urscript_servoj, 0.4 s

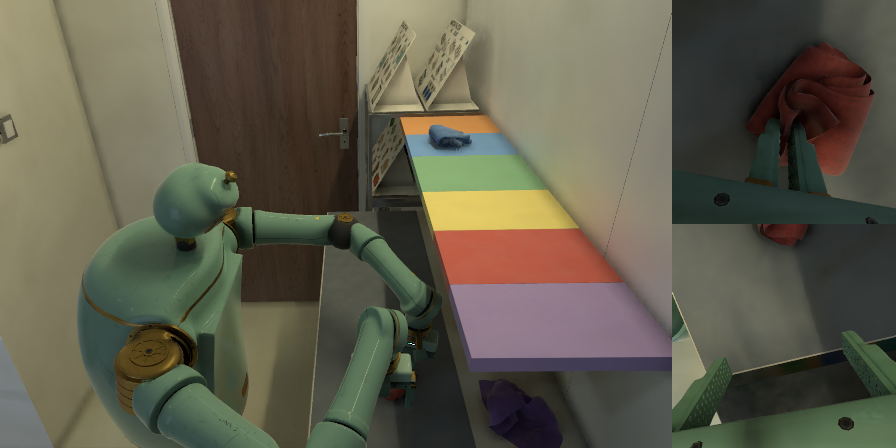R joints 89 39 -74 110 127 -116 21, 463 -133 980, 0 13 -99, 100 -3 0, 100. L joints 95 10 -98 69 127 -104 -10, 532 44 886, -13 3 -99, -97 20 13, 9. Torso joints 288. Base. Camera 420 -819 1767, -4 87 -49, 100 3 -3
servoj([1.5600, 0.6755, -1.2862, 1.9208, 2.2211, -2.0327, 0.3621]) # right
rq_move(23) # right
servoj([1.6591, 0.1790, -1.7021, 1.2116, 2.2197, -1.8121, -0.1770]) # left
rq_move(234) # left
set_torso([0.288])
set_base([0.000, 0.000, 0.0000])

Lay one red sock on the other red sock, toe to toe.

servoj([1.7135, 0.2494, -1.6997, 1.4009, 2.0400, -1.7066, -0.0672]) # left
rq_move(152) # left
